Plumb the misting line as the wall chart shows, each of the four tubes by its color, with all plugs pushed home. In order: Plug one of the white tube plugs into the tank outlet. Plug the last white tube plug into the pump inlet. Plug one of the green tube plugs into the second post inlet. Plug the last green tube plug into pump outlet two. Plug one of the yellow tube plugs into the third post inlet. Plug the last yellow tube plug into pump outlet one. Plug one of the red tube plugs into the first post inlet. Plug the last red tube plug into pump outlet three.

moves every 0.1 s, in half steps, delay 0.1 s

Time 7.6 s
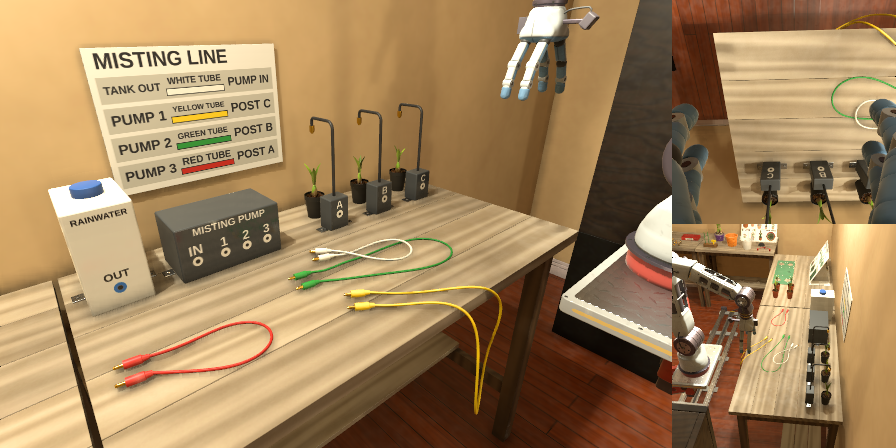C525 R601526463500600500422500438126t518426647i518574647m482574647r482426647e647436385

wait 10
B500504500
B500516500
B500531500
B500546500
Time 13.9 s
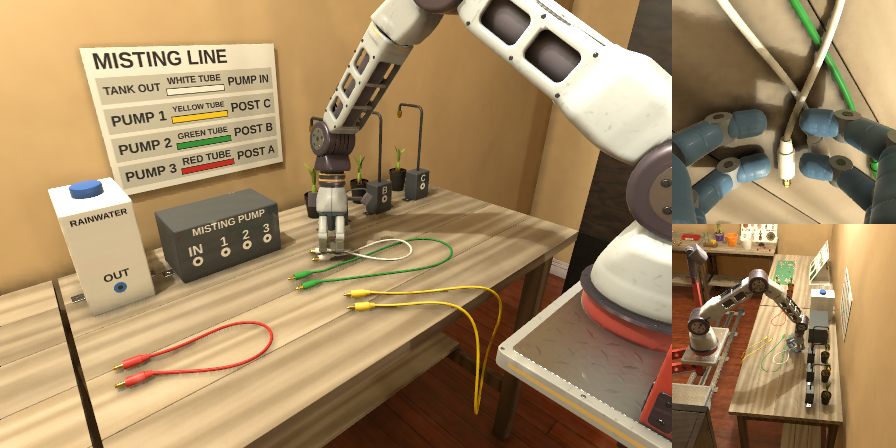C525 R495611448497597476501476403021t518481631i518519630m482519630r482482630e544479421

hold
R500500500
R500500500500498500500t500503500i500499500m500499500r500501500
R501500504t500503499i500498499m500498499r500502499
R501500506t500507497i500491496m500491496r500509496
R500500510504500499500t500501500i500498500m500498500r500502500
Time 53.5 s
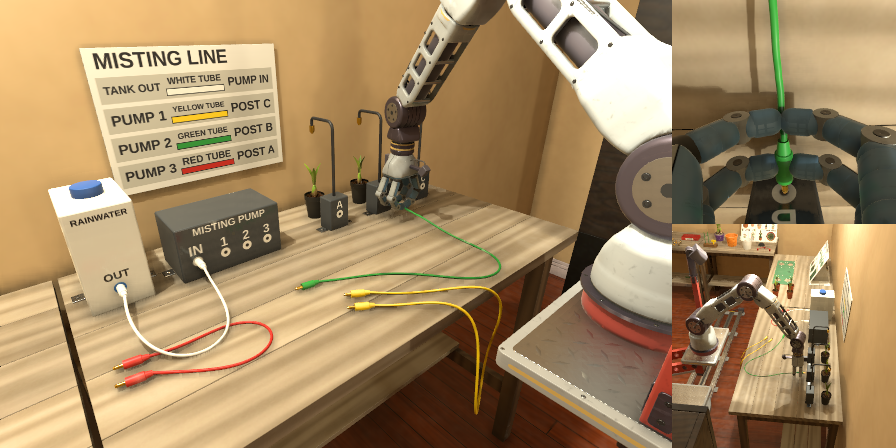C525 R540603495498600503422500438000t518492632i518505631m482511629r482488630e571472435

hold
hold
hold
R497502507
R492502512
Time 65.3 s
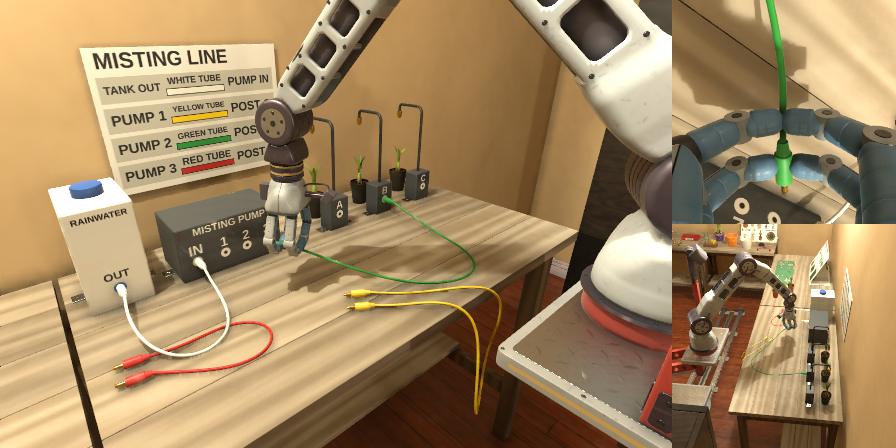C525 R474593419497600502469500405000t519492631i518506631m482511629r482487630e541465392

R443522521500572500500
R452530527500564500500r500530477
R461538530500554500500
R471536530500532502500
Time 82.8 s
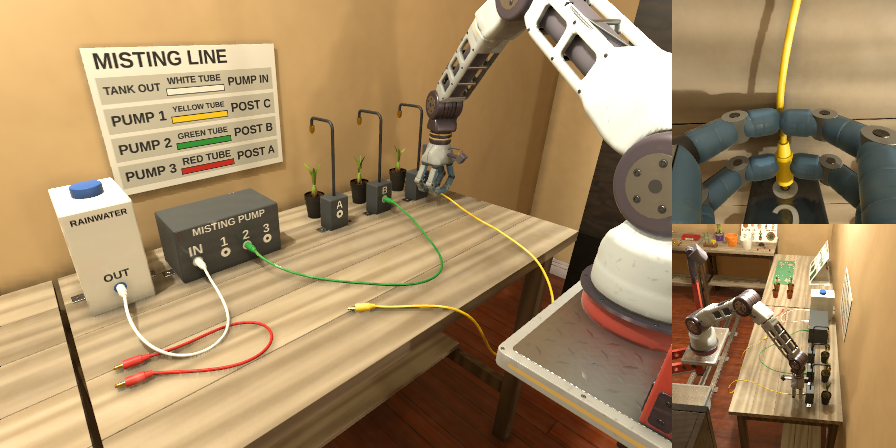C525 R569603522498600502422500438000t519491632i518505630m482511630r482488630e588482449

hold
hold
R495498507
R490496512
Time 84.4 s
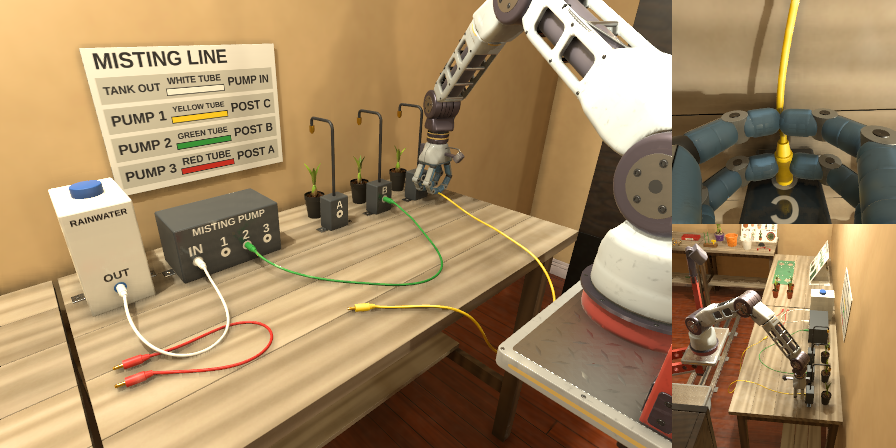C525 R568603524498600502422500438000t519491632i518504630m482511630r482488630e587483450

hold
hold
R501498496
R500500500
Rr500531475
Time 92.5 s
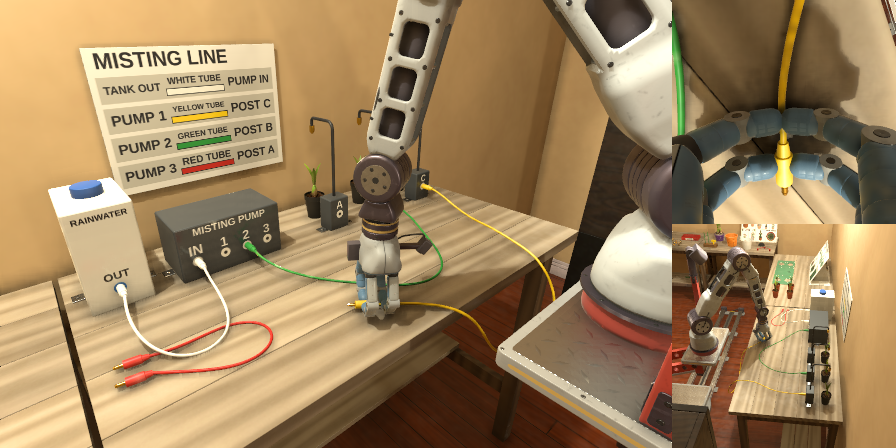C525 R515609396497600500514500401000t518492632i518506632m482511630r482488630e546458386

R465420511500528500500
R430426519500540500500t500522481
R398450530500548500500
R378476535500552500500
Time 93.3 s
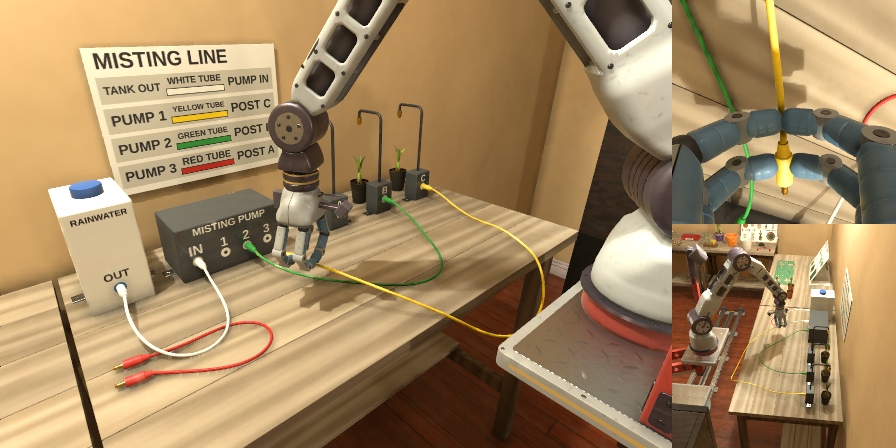C525 R480592406497600501455500411000t518492632i518506632m482511630r482488630e545459385

R373512538500552502500
R389530546500548502500
R412546549500540502500
R441548544500526502500
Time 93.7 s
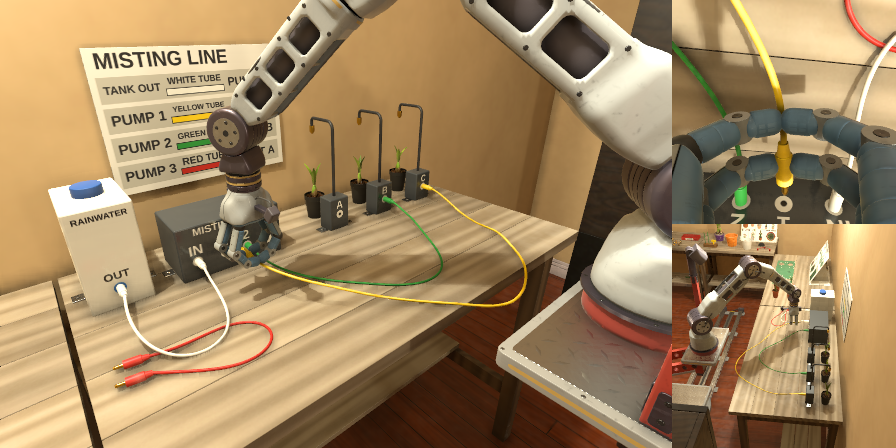C525 R456596414498600502427500431000t518492632i518506632m482511630r482488630e530474389

R466542533
R485524519
hold
hold
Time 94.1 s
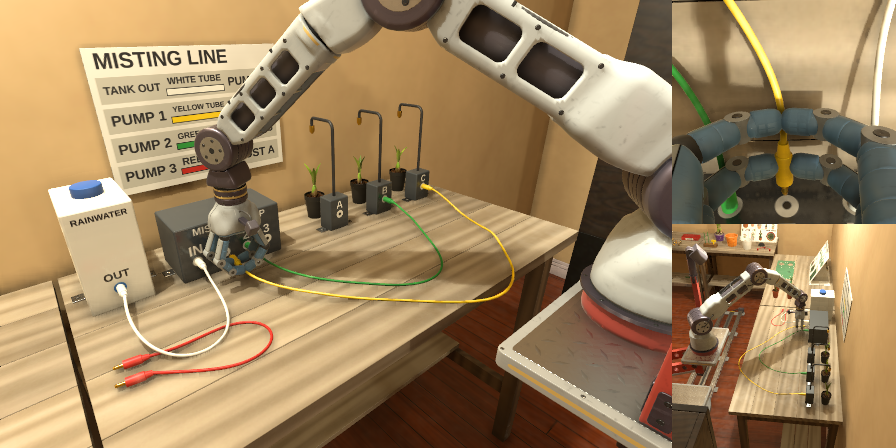C525 R450604420498600502422500437000t518492632i518506632m482511630r482488630e523485393

hold
Ri500468470
R500500500
R495500505
R490498512
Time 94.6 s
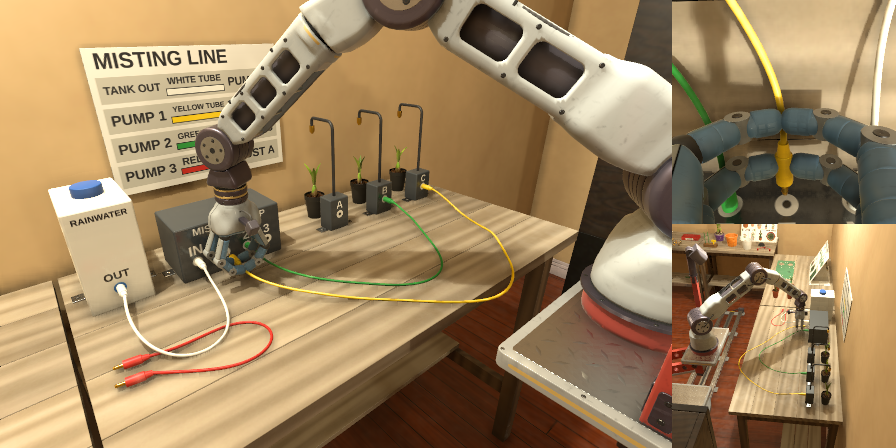C525 R450603420498600503422500437000t518492632i518506632m482511630r482488630e523485393

R487498515
R488498512
R490500510
R492500510500502500500
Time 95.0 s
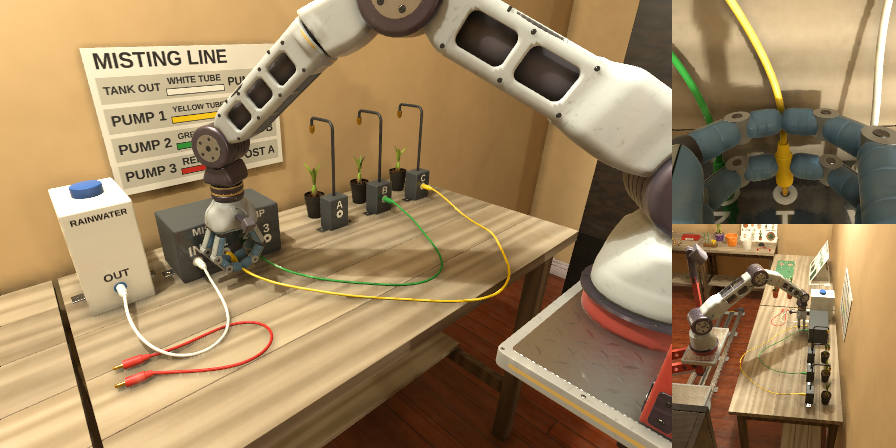C525 R447603423498600503422500437000t518492632i518506632m482511630r482488630e522487395

R493500507m500471476
R497498505
hold
hold
R494498509
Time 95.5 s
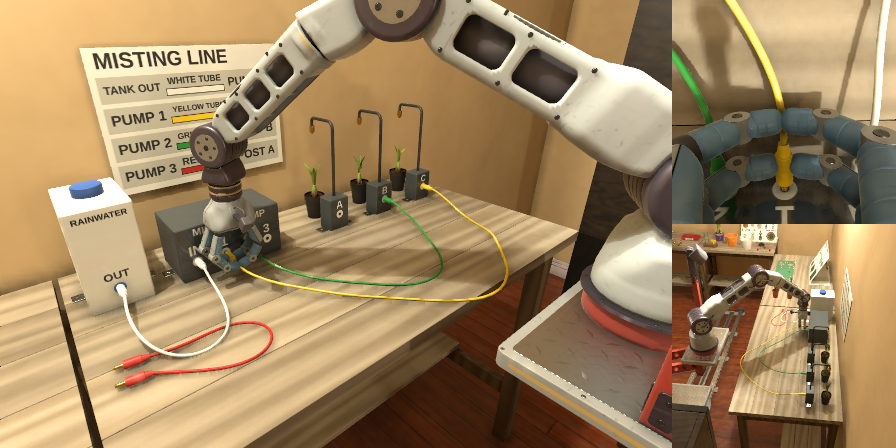C525 R446603424498600502422500438000t518492632i518506632m482511630r482488630e522488395

R488496514
R487496517
R487496517
R489496516
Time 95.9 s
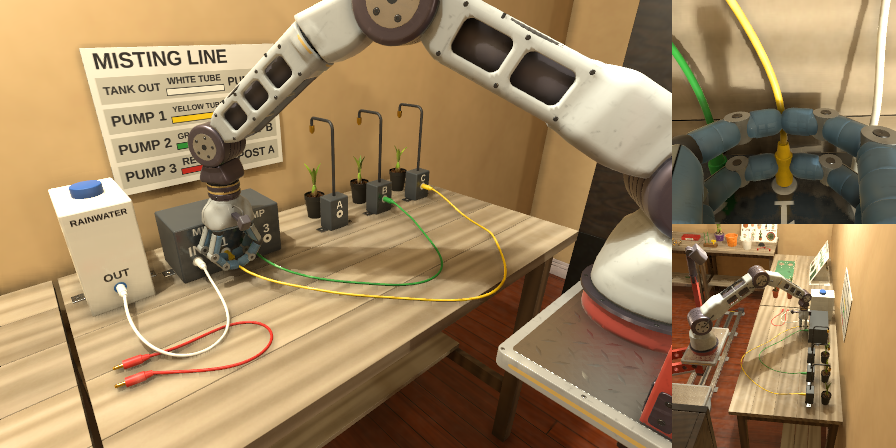C525 R445603425498600502422500438000t518492632i518506632m482511630r482488630e521490396

hold
R495496507
R498496502
hold
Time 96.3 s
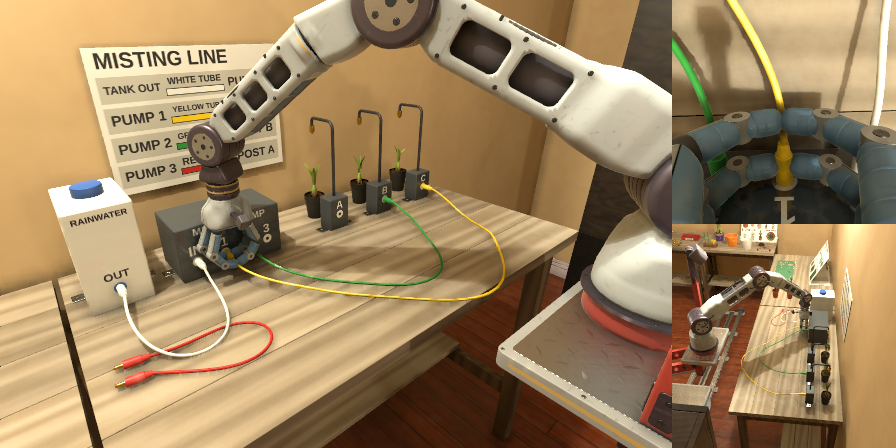C525 R445603426498600502422500438000t518492632i518506632m482511630r482488630e521490396

R498496502
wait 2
R502496500
R504496497
hold
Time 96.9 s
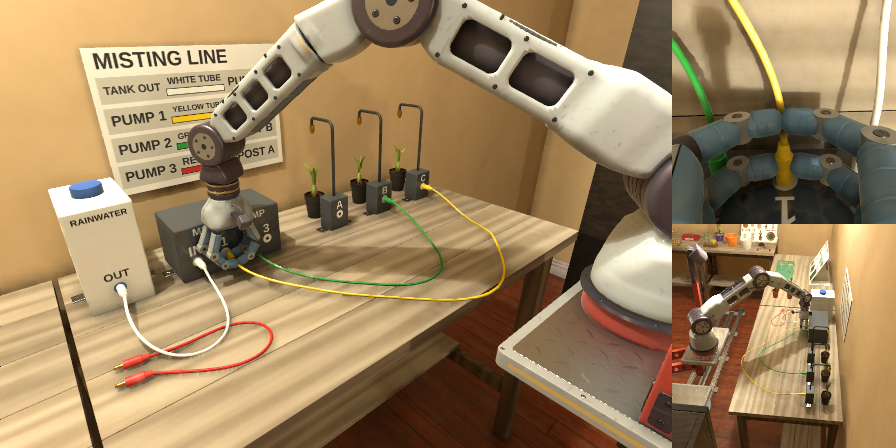C525 R445603426498600502422500438000t518492632i518506632m482511630r482488630e521490396

hold
R500500500
hold
hold
hold
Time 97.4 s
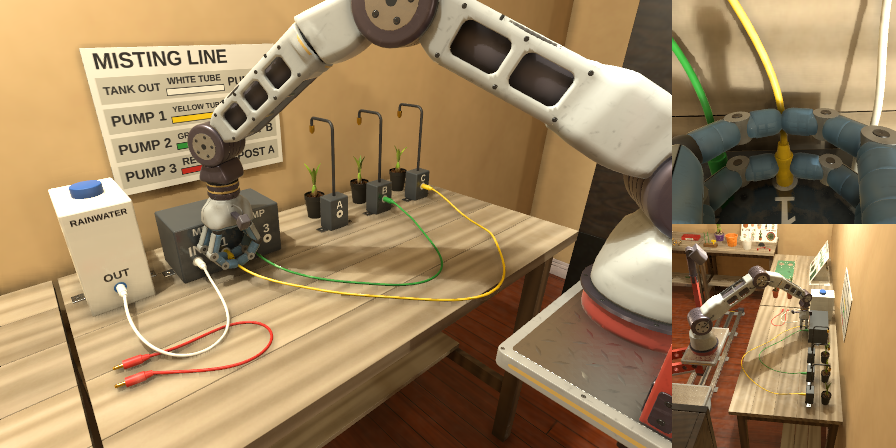C525 R445603426498600502422500438000t518492632i518506632m482511630r482488630e521490396

hold
R502496498t500518485i500474477m500476482r500525482
R503494495t500505493i500491491m500489493r500512493
Rt500494498i500507498m500502499r500498499
R503496495t500491499i500511499m500506500r500495500
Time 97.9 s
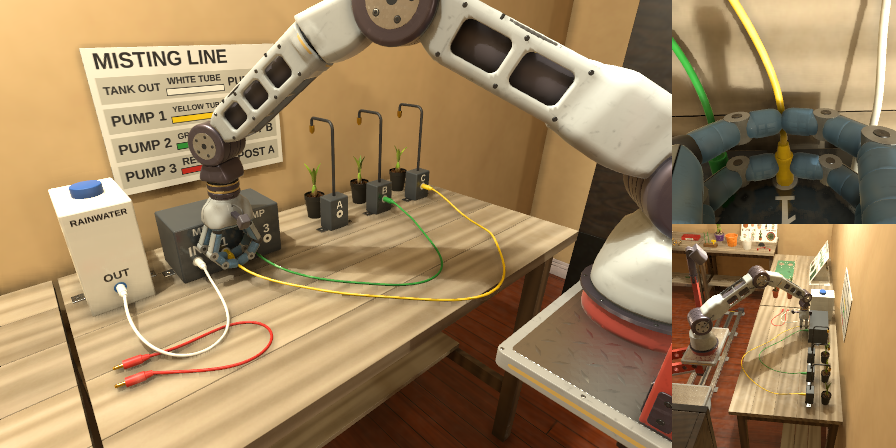C525 R445603426498600502422500438000t518492632i518506632m482511631r482488631e521490396

Rt500490501i500513500m500506500r500494500
Rt500495501i500508501
R500502500t500499500i500502500m500501500r500498500
Rr500501500
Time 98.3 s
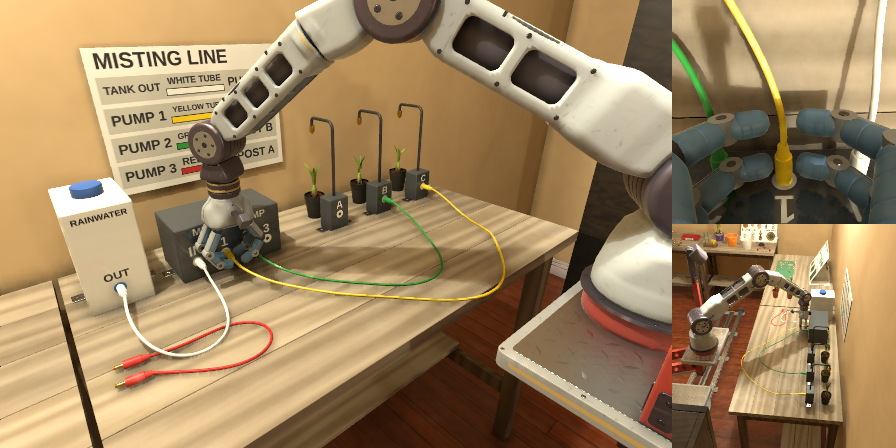C525 R445602425498600503422500438019t518482631i518517630m482517631r482483631e522489396

R500500500r500501500
R500498500
R500496500
R500494500
R504480491
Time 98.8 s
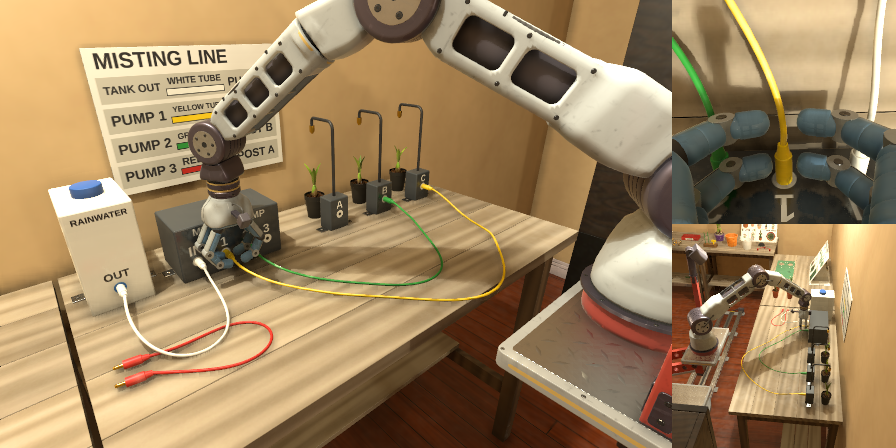C525 R445602425498600503422500438018t518483631i518517630m482517631r482483631e522489396

R510466478500498500500
R501456451500484500500
R486458425498464502500
R466468407496446503500
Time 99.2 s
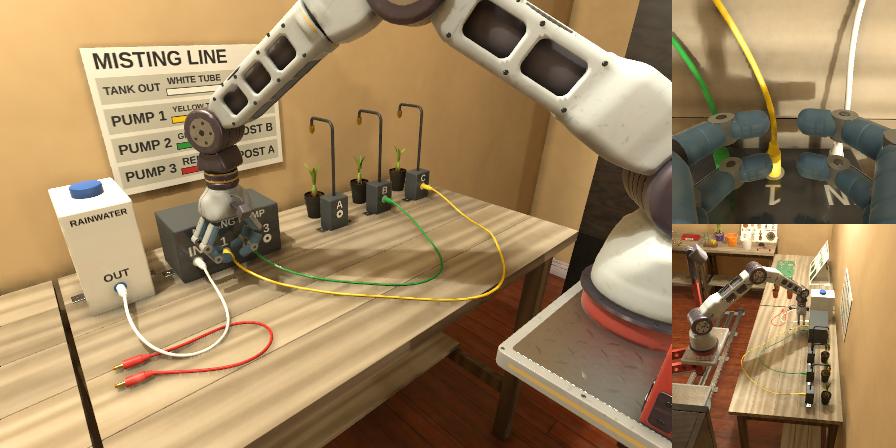C525 R446595418497600502426500432018t518483631i518517630m482517631r482483631e524484393

R453484401494434503500
R444498397493430503500
R441500395493428503500
R442500397492428501500
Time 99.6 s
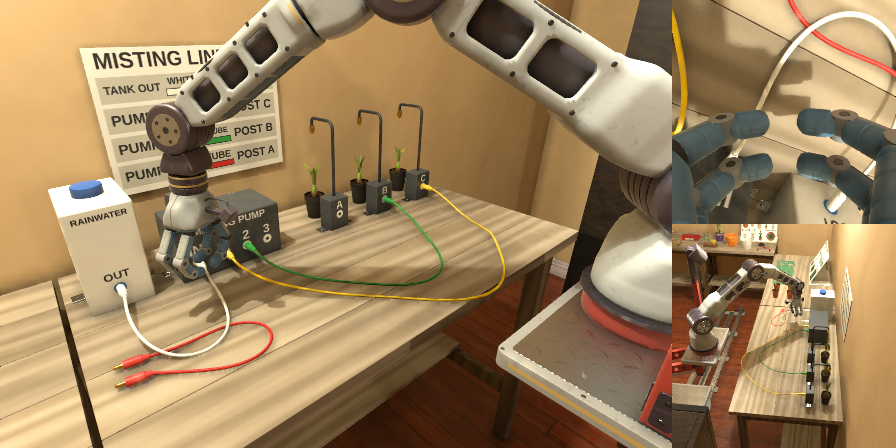C525 R436592397495600497464495407018t518483631i518517630m482517631r482483631e521484383

R444500397492428501500
R446502398492428500500
R446504398492428500500
R452516409494434499500
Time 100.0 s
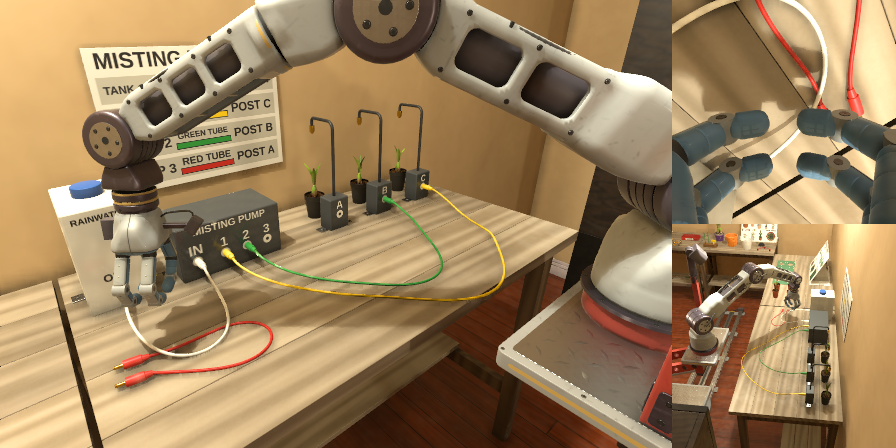C525 R424592376499599490515490402018t518483631i518517630m482517631r482483631e514494375

R459530424494442499500
R473540452496460499500
R485542476498478500500
R497528494498492500500
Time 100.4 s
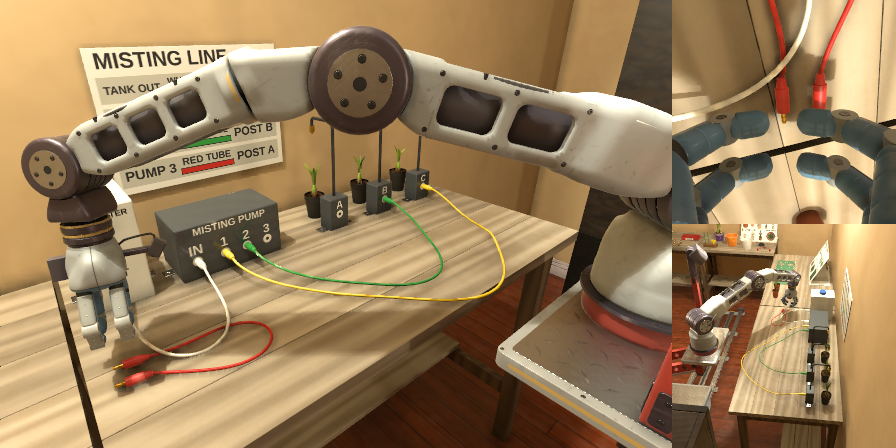C525 R417598363504599487549487414018t518483631i518517630m482517631r482483631e507511368

hold
R500502502
hold
Rt500499500i500501500m500501500r500499500
R495508495i500502500m500502500r500498500
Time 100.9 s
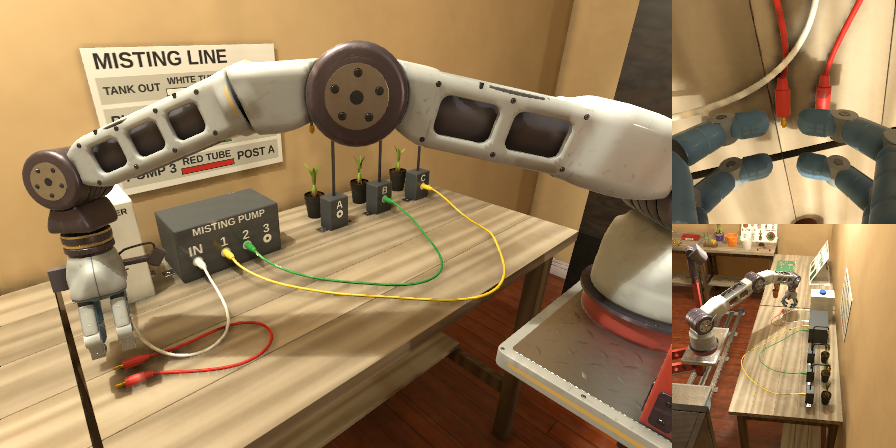C525 R417601362504599486551486415018t518483631i518517630m482517631r482483631e506514368

R490518490
R490530488t500499500
R494534489
R501536494
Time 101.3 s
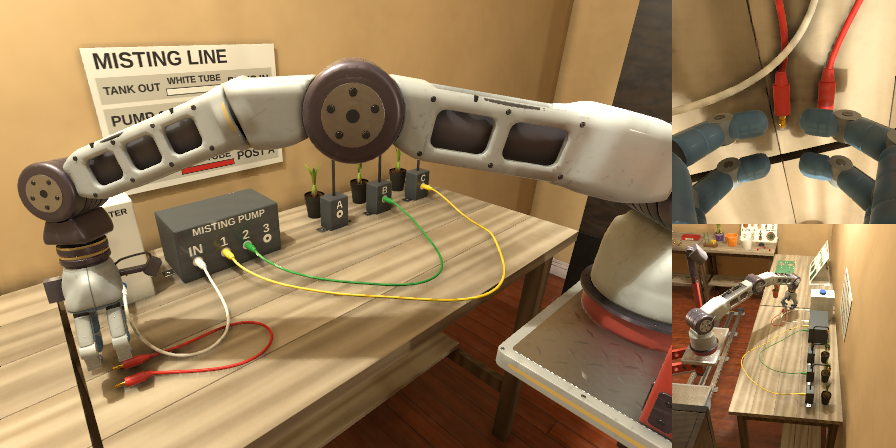C525 R415606360504599486550486415021t518482631i518519630m482519631r482481631e504520366

R510532500
R520522510
R528510517
R530504519
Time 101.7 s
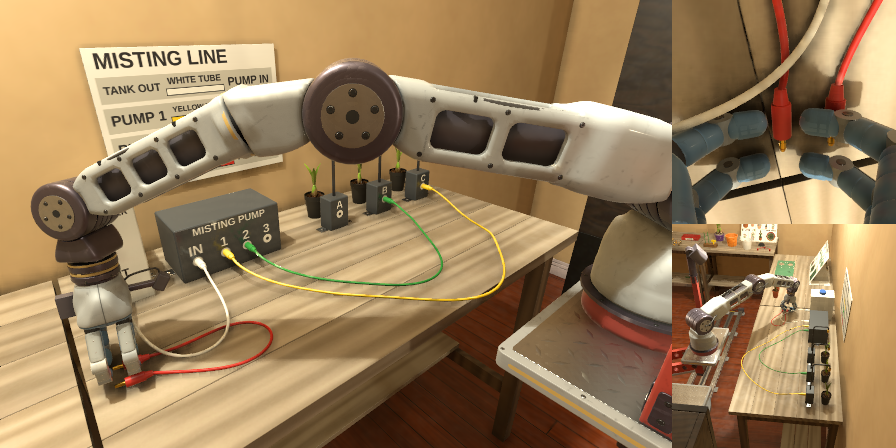C525 R418611361504599486550486415021t518481631i518519630m482519631r482481631e504519367

R532502518
R530504519
R527502515
R518502509
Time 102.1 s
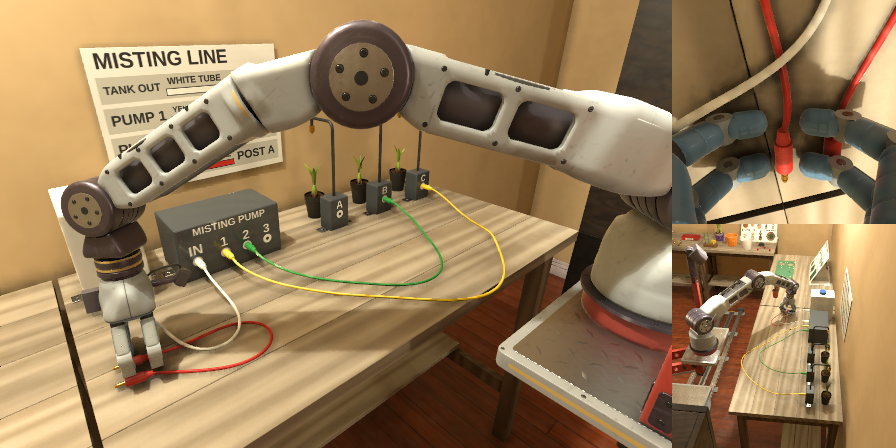C525 R425612365504599486550486415021t518482630i518519630m482519631r482481631e507508369

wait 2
R500500500
Rt500501500i500499500m500499500r500501500
Rt500505500i500496500m500495500r500505500
Ri500495500
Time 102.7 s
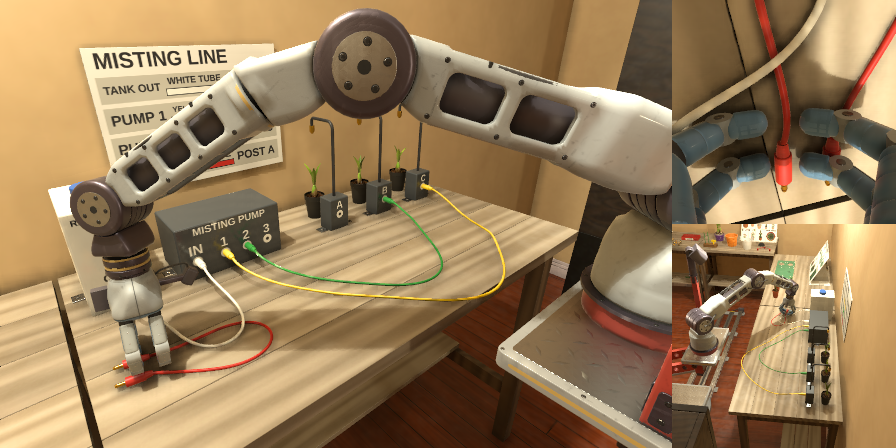C525 R426611366504599486550486415020t518482630i518518630m482518631r482482631e508507370

Rt500504500i500495500m500495500r500505500
Rt500503500i500495500m500495500r500505500
Ri500495500m500495500r500505500
Rt500503500i500495500m500500499r500500499
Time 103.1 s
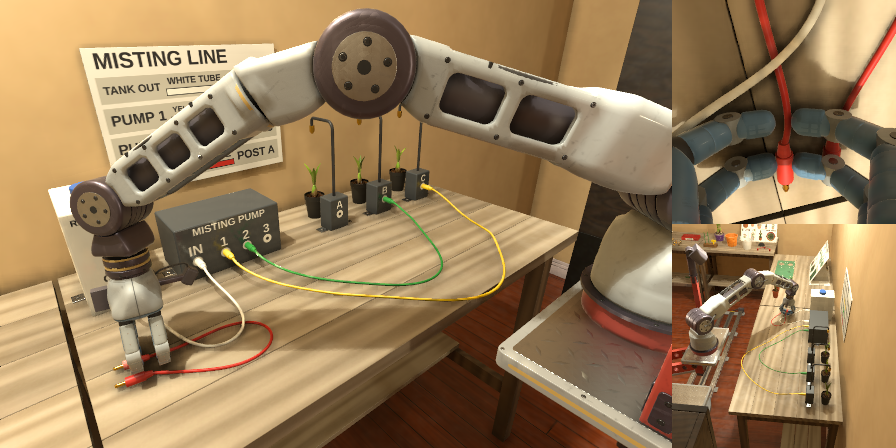C525 R426611366504599486550486415009t518487630i518512631m482513631r482487631e508507370

Rt500503500i500495500m500501499r500500499
Rt500504500i500495500
Rt500504500i500495500
Rt500504500i500494500
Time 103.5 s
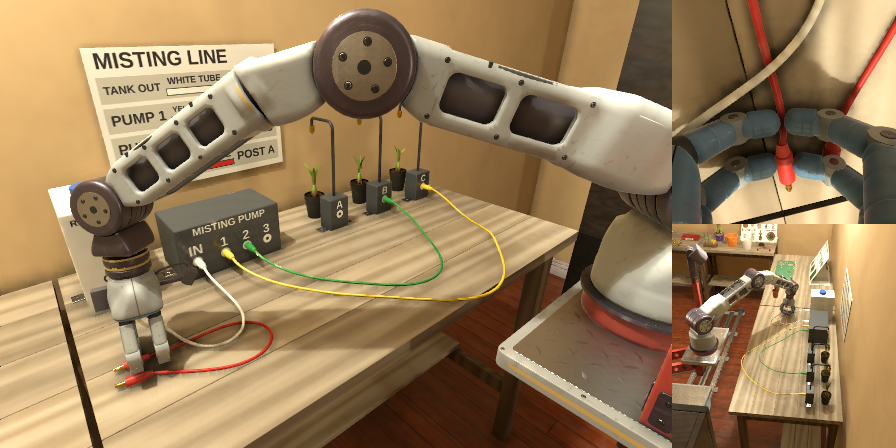C525 R426611366504599486550486415002t518490631i518508631m482514630r482487631e508507370

Rt500505499i500494499
Rt500506495i500489493m500491496r500510495
Rt500515488i500478482m500479487r500521486
Rt500516487i500476480m500477485r500523485
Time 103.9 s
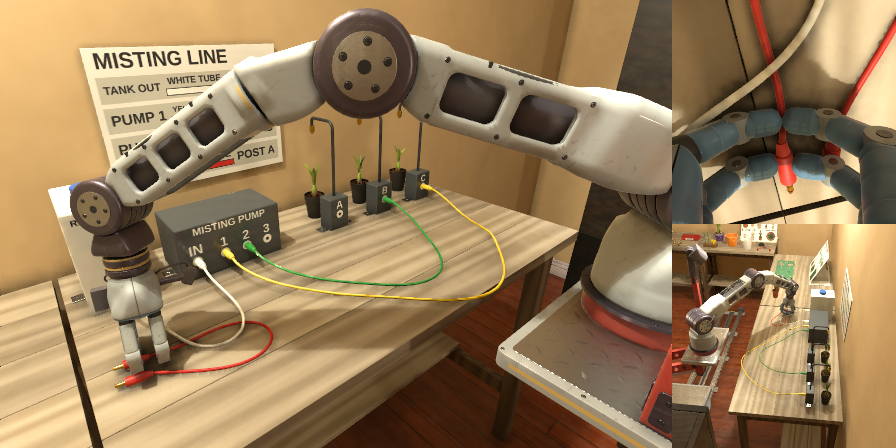C525 R426611366504599486550486415000t518491632i518507632m482513630r482488630e508507370

Ri500476481r500523484
Rt501515488m500478484r500524483
Rt501516488i500475481m500477484r500525483
R500496500i500474480m500477483r500525482
R500486498t500517487i500474479m500476483r500526482
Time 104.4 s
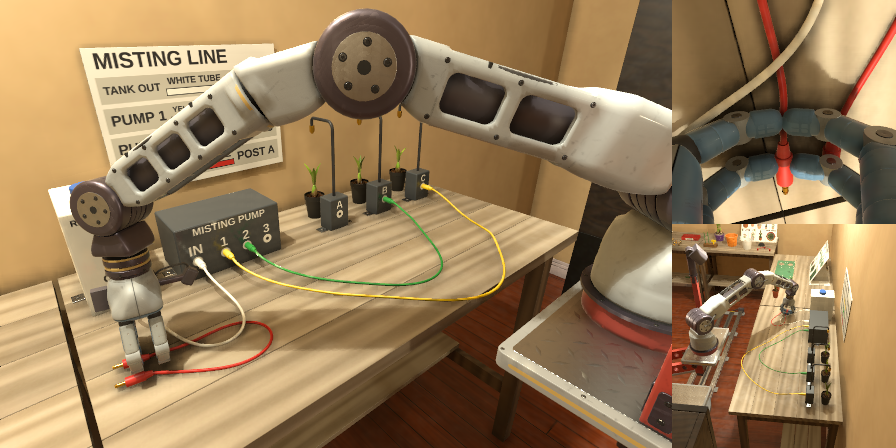C525 R426612366504599486550486415000t519492631i518506631m482512630r482488630e508507370

R499474496t500518486i500473478m500475482r500526481
R509462482502506502500t500518485m500474481r500527480
R523450463504516501500t499519485i500472477m500474480r500528479
R542452441507528503500i500471476
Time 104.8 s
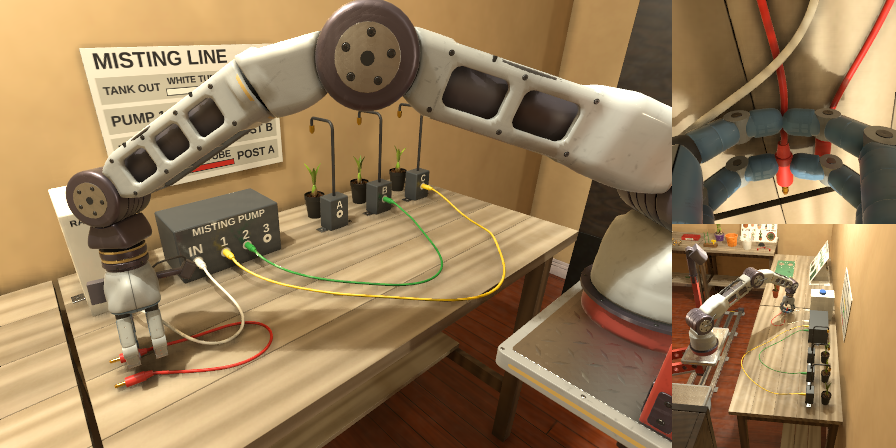C525 R426607364504599487549487414000t519492631i518507631m482511630r482488630e509504369

R554466429509540502500t500519484i500471475m500473479r500529478
R569478436509544502500t500520484i500470475m500472478r500529477
R584482462509546502500t500520483i500470474m500472477r500530476
R592482501506546501500i500469473m500471477
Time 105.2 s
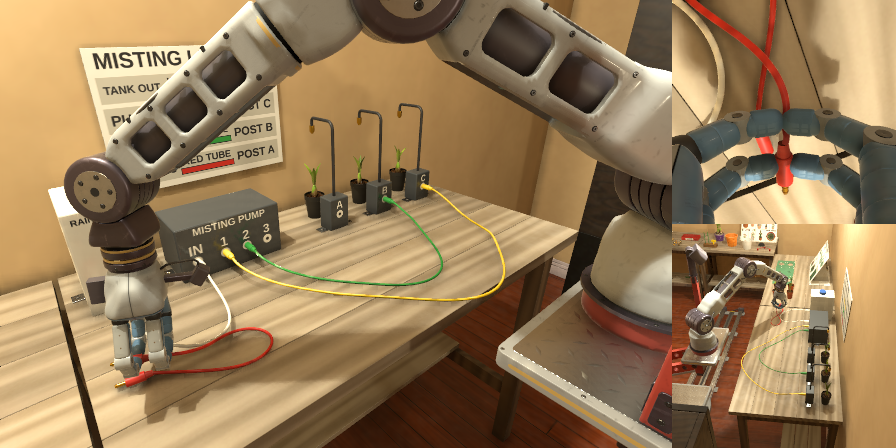C525 R437599351499600492526492404000t519493631i518506631m482511630r482488630e517487360

R588484536506550501500
R583488562504552499500
R582490568504552497500
R580492568504552497500
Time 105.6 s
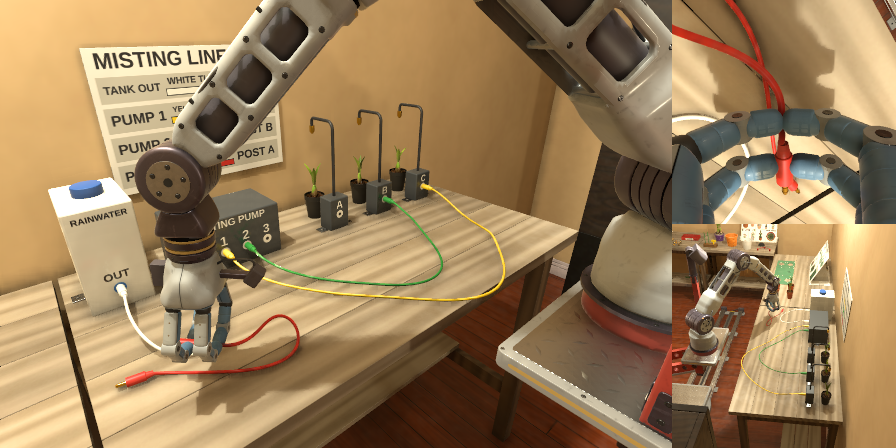C525 R455596357495600497492497400000t519493631i518506631m482511630r482488630e529471361

R578492567504552497500
R568492558504546497500
R554494547504536497500
R534496528502524500500
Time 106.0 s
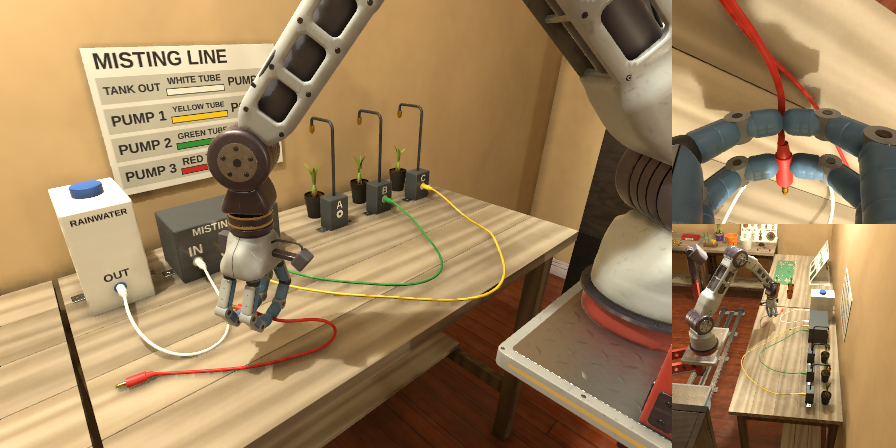C525 R471595370496600500457499410000t519493631i518506631m482511630r482488630e537463367

R516498511502510500500
hold
R500502500
hold
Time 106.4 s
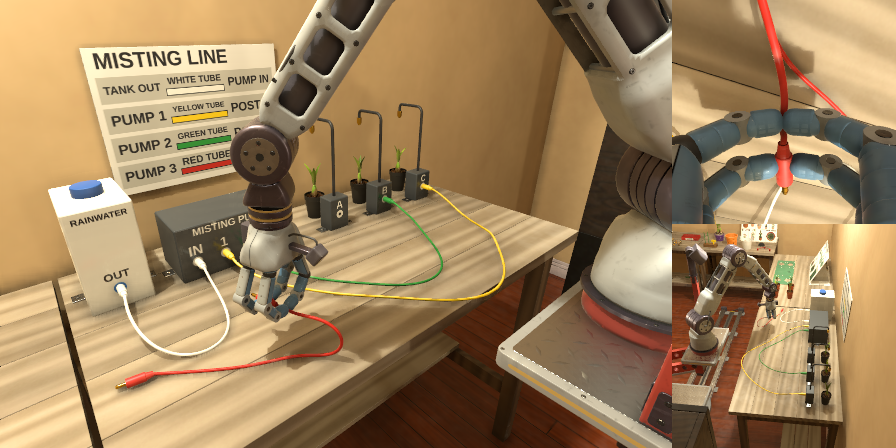C525 R475594374497600502448500415000t519493631i518506631m482511630r482488630e540461368

hold
hold
hold
hold
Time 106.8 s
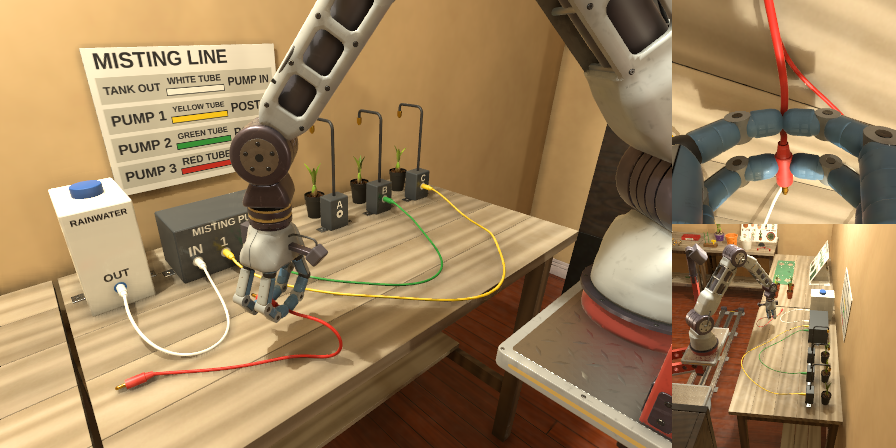C525 R475594374497600502448500415000t519493631i518506631m482511630r482488630e540461368

hold
hold
hold
hold
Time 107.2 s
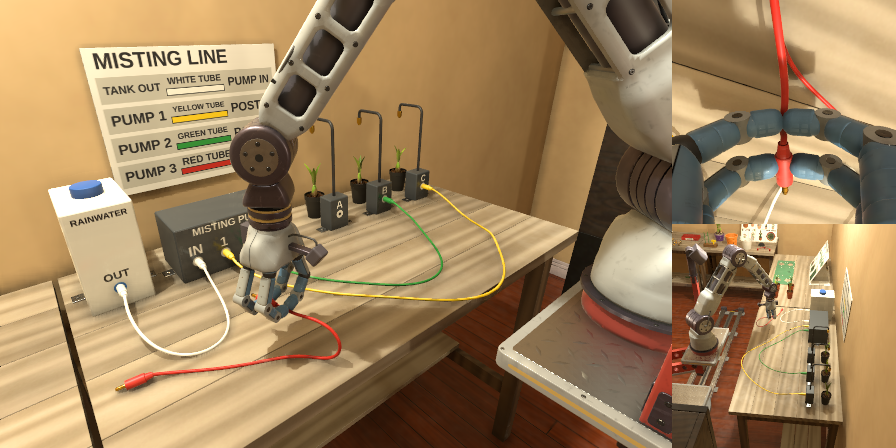C525 R475594374497600502448500415000t519493631i518506631m482511630r482488630e540461368

hold
hold
hold
hold
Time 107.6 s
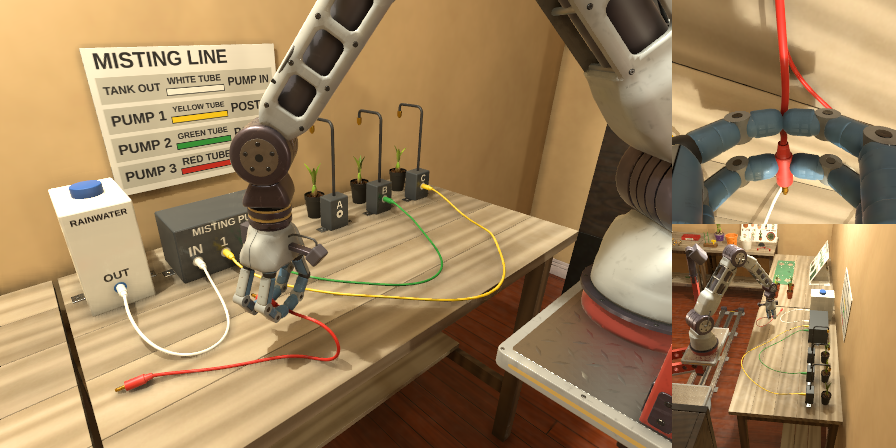C525 R475594374497600502448500415000t519493631i518506631m482511630r482488630e540461368

hold
hold
hold
R517500515500504500500
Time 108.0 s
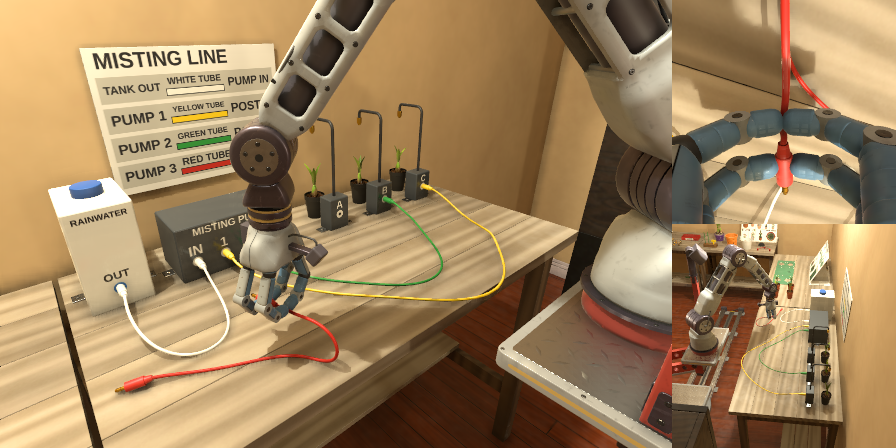C525 R475594374497600502448500415000t519493631i518506631m482511630r482488630e540461368

R539500531500508500500
R565498551500512500500
R581498562500516500500
R593498572500520500500
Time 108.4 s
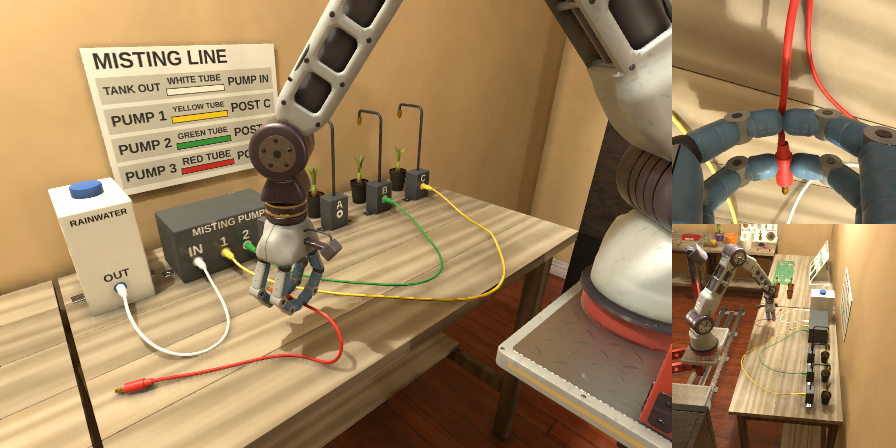C525 R482594379497600502444500417000t519493631i518506631m482511630r482488630e543458371

R596500577500520500500
R599500581500520500500
R599502581500520498500
R597502581502522498500
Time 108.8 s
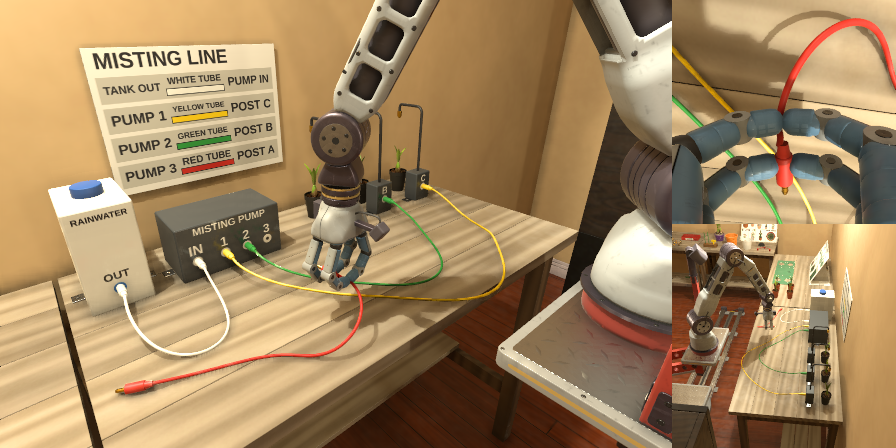C525 R502594395497600502433499426000t519493631i518506631m482511630r482488630e553452380

R595502582502520498500
R595500584502516500500
R594498586500510500500
R591500591
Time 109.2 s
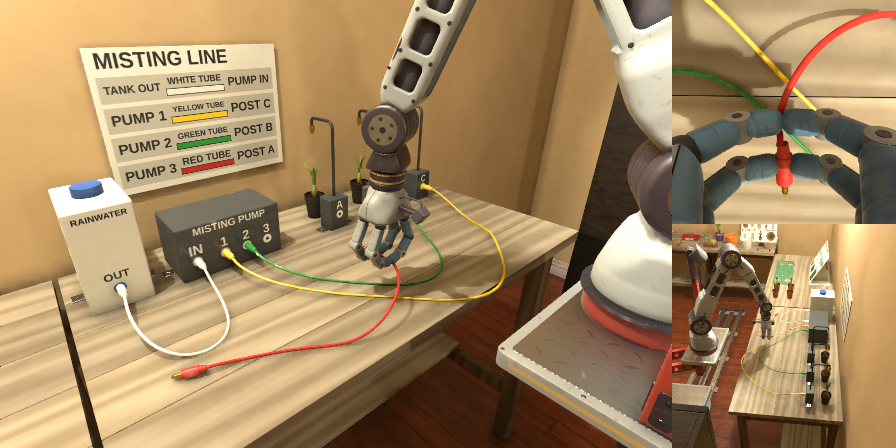C525 R522594412497600503423500436000t519493631i518506631m482511630r482488630e563449389

R581502596502502498500
R559504605
R528506613
R478508610
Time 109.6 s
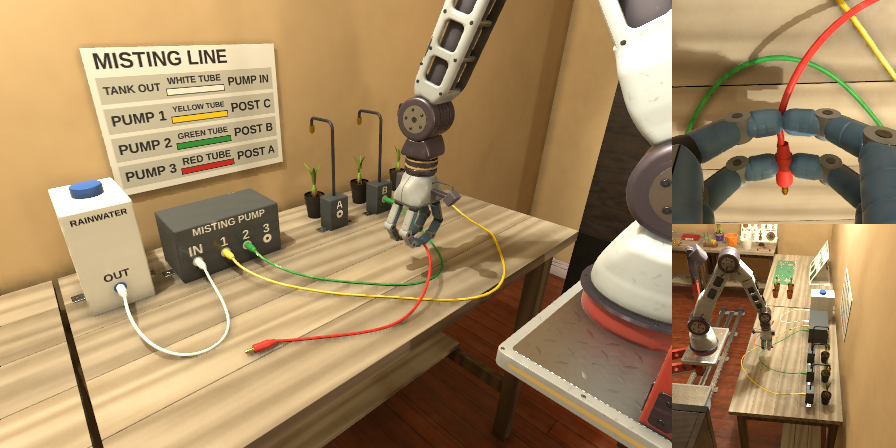C525 R538595431497600503422499438000t519493631i518506631m482511630r482488630e572448399

R436512600
R409518589
R404522581
R410524574
